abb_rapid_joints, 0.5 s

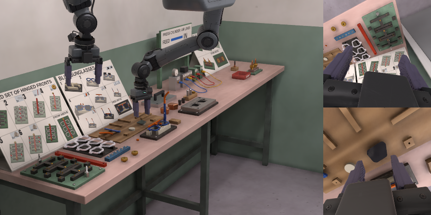R joints 10 16 -27 67 -45 -62 86, 401 -196 61, 0 0 -100, -34 -94 0, 54. L joints 10 102 -44 141 -51 -21 -84, 248 383 366, 14 -3 -99, 53 84 5, 94. Torso joints 710. Base. Camera -836 1622 776, 50 -81 -30, -85 -52 -1
T_ROB_R: MoveAbsJ [10.3,16.4,-27.0,67.3,-44.8,-62.2,86.2], vmax, fine, tool0;
T_ROB_R: g_MoveTo 54.0;
T_ROB_L: MoveAbsJ [9.8,101.5,-43.8,141.1,-51.2,-21.2,-84.3], vmax, fine, tool0;
T_ROB_L: g_MoveTo 94.0;
Set_torso [710.5];
Set_base [0.0,0.0,0.0];

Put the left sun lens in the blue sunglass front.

T_ROB_R: MoveAbsJ [11.0,16.2,-28.4,64.6,-42.2,-60.3,84.9], vmax, fine, tool0;
T_ROB_L: MoveAbsJ [9.8,101.5,-43.8,141.1,-51.1,-21.3,-84.3], vmax, fine, tool0;
Set_base [0.1,0.0,0.0];
